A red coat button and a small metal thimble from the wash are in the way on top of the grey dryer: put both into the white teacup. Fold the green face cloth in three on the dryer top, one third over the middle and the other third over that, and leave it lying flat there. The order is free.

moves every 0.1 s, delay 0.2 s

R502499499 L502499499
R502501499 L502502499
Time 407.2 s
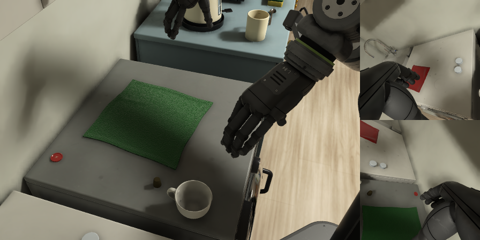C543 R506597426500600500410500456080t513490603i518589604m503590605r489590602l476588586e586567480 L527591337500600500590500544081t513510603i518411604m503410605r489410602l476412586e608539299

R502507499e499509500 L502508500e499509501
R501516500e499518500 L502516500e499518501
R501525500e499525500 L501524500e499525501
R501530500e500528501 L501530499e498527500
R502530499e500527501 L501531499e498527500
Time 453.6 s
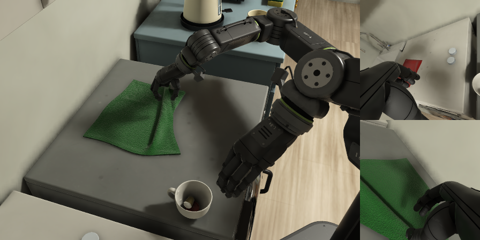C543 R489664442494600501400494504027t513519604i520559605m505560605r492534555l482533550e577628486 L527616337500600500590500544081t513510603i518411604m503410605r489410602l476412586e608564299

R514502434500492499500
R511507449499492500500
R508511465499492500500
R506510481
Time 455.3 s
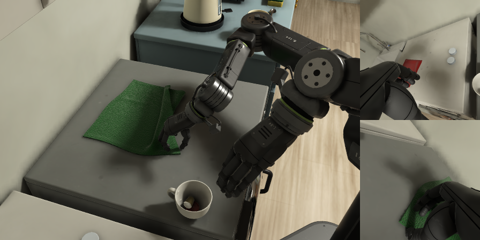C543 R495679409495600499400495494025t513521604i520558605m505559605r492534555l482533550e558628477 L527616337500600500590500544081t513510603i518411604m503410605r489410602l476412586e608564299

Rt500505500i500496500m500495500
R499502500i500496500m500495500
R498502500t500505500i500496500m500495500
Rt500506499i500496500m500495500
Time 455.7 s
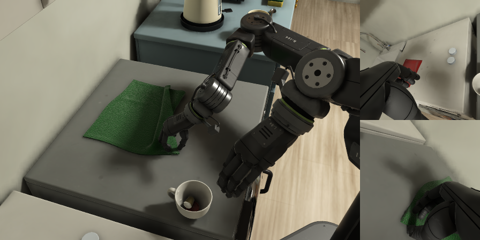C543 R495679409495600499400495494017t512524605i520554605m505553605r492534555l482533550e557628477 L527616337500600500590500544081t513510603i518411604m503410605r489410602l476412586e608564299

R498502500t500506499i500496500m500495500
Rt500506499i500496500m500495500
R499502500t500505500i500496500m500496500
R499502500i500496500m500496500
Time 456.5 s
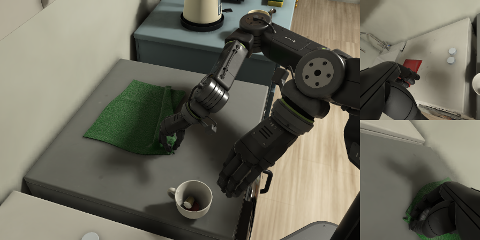C543 R493679409495600499400495494001t513530605i520545605m506544605r492534555l482533550e556628476 L527615337500600500590500544081t513510603i518411604m503410605r489410602l476412586e608564299

Rt500505499i500496499m499498500
Rt501512496i499495498m499494498
R500502500t501518494i498493497m499492497r500500498l500500498
R500497500500501500500t502521492i497492497m499491496
R498491500500502500500r500500498l501500498
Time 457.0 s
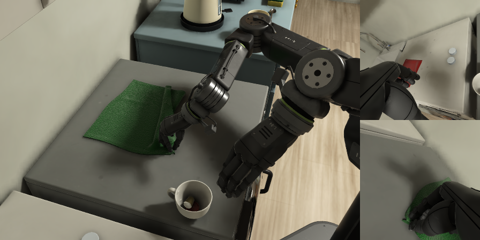C543 R493679408495600499400495494000t512531606i521542605m505544606r492534555l482533550e556628476 L527616336500600500590500544081t513510603i518411604m503410605r489410602l476412586e608564299

R495484499500503500500r500500498l501501498
R491478498500503500500r500500498
R486476496501504500500r500500498l500500498
R480476496501504500500r499500498l500500498
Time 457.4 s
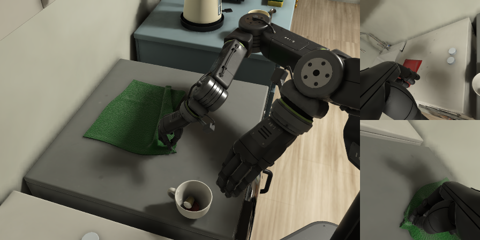C543 R491677409495600499400495496000t512540603i519539604m504540604r492534553l483533548e556627476 L527616337500600500590500544081t513510603i518411604m503410605r489410602l476412586e608564299

R473479497500504500500r499500498e483492486 Le499500502
R468482498500504501500t502508497i499497499m501496498r500500498l500500498
R465486500500505501500r500501498l500501499
R463491501500505501500t502507497l500501499
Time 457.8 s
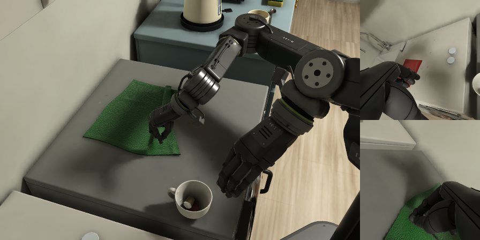C543 R484669408496600500400496501000t512540603i519539604m504540604r491534550l482533545e551626472 L527616336500600500590500544081t513510603i518411604m503410605r489410602l476412586e608564299

R463498504500505501500t501503499i499499499m500498499l500501499
R465504506500505501500t500498500i500501500m500501500l500500501
R468511507500505501500t499499500m499501500r500500502l500499502
R473518508500506501500i501501501r500499503l500499503
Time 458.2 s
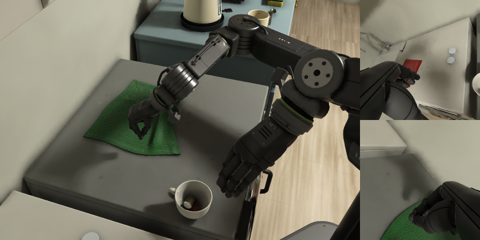C543 R471666408496600500400496507000t513540603i520540605m505540605r492535549l482534544e545624466 L527616337500600500590500544081t513510603i518411604m503410605r489410602l476412586e608563299

R480525507501506501500t499501499m499500500r500499503
R487527505501505501500t500501499
R495521503500503501500
R499510501500502501500r500500499
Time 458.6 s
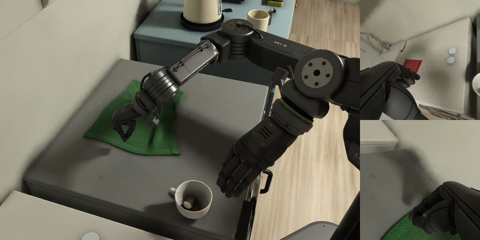C543 R461671411496600500401496514000t512539603i521541605m504541605r492534551l482533546e540625461 L527616337500600500590500544081t513510603i518411604m503410605r489410602l476412586e608563299

hold
hold
Rl501500499
R501498500t500499499i501500500m499500500
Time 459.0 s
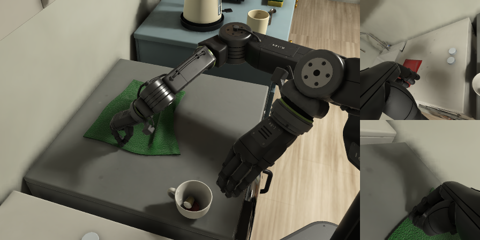C543 R459677412495600501402495517000t512539602i521542605m504542605r492534551l482533547e540627460 L527616337500600500590500544081t513510603i518411604m503410605r489410602l476412586e608563299

R503490500500497500500t500494500i501504501m500505501r500500501l501500501
R507480500500493500500t500485502i502512502m499513502r500500502
R520474499500491500500t499479502i500517501m500519502r500499503l500500501
R535475498500490500500i500515500m501515500l500500501
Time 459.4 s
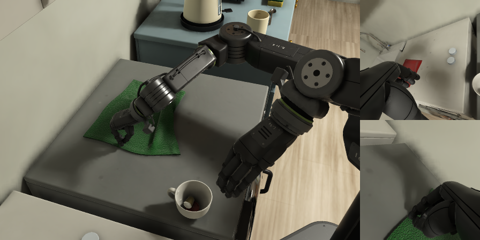C543 R459674412495600501401495513000t512534602i522545606m503546606r492534552l482533547e540626461 L527616337500600500590500544081t513510603i518411604m503410605r489410602l476412586e608563299

R552483497500490500500t500490500i500510499r500500502l500500501
R563491497500490500500i499504499
R564497497500491500500t501499500r500500501l500500501
R559499497500491499500i498500500m501500500r500500501l500500501
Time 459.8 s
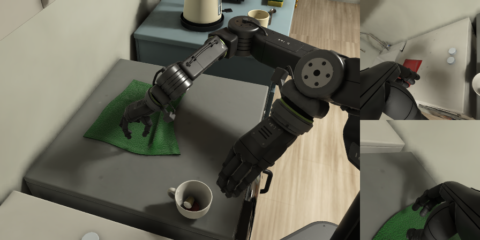C543 R475667411494600500400494501030t512518604i522560606m504561606r492534554l482533548e549626470 L527616337500600500590500544081t513510603i518411604m503410605r489410602l476412586e608563299

R548500497500490499500t500501501i499500500l500500501
R538500498500491498500t500501501i499499500m501499500l500500501
R523500499500493499500m500499499
R511500499
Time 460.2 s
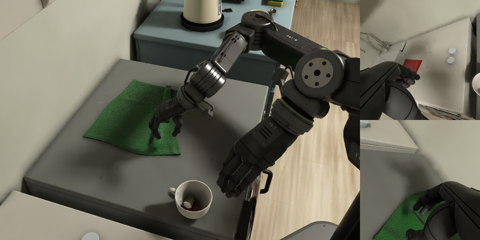C543 R491667410494600500401494491030t512518604i520560606m505561606r492534555l482533549e557626476 L527616337500600500590500544081t513510603i518411604m503410605r489410602l476412586e608563299

hold
hold
hold
R502507498
R502515496
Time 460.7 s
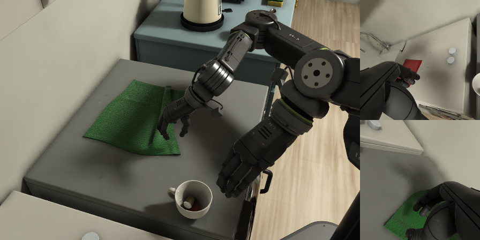C543 R495668410494600500401494487028t512519605i520559606m505560605r492534555l482533550e560626479 L527616337500600500590500544081t513510603i518411604m503410605r489410602l476412586e608563299

R501523496
R501527496
R501525498
R501519499t500504500i500496500m500498501
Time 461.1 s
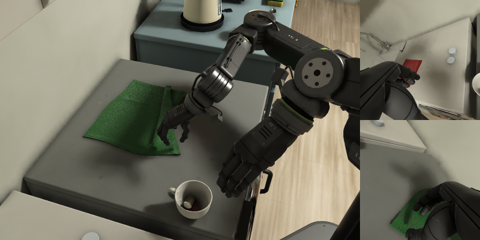C543 R495675409495600500401495487028t512519605i520559606m505560605r492534555l482533550e559627478 L527616337500600500590500544081t513510603i518411604m503410605r489410602l476412586e608563299

R501510499t500506500i500494500m500496501
R500504499i500493500m500495500
R499503499t500506500i500493500m500494500
R498503500500500499500t500505500i500493500m500494500
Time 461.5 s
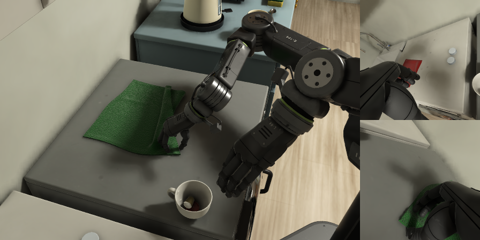C543 R495679408494600499401494487023t512522605i520556606m505558606r492534555l482533550e558628477 L527615337500600500590500544081t513510603i518411604m503410605r489410602l476412586e608563299

R498503500t500506500i500492500m500495500
R499503500t500507499i500492499m500494499
R500503499t500506500i500496499m500495500
R500503499t500506500i499499499m500495500
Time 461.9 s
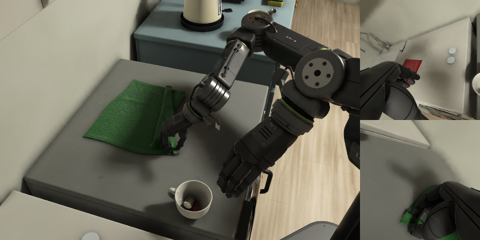C543 R494679408494600499401494487009t512528605i521548606m505550605r492534555l482533550e558628477 L527616337500600500590500544081t513510603i518411604m503410605r489410602l476412586e608563299

R499503500t500506499m500495500
R499503500t501508499m500495500
R498503500t501509499m500494500
Rt501507498i500498500m500498499
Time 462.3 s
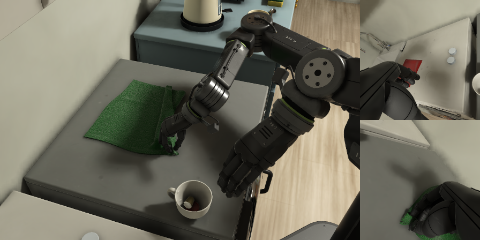C543 R493679408495600499401495487003t512530605i520547605m505546606r492534555l482533550e557628477 L528615336500600500590500544081t513510603i518411604m503410605r489410602l476412586e608563299

R499503500t501514495i499494498m500495497r500500499l500500499
Rt502521492i499491497m499492496r500500497l500500498
Ri499491497l501500498
Rl501501498
